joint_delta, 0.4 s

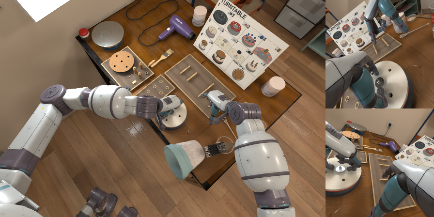R joints 131 51 -99 87 109 -49 -10, 849 -210 854, -12 13 -98, 74 68 0, 85, tips 21 -14 152, 21 130 153, 9 54 93. L joints 103 28 -69 108 44 -82 51, 760 -56 807, 0 0 -100, -94 35 0, 24, tips 24 -26 134, 25 -89 135, 8 -54 90. Torso joints 279. Base. Camera 481 -184 1695, 29 18 -94, 51 -86 -1

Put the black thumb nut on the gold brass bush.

R500500500500500500500501t500500501i500500500m500500500 L505500504502506494499501t500499499i500499500m500500502 B500500500
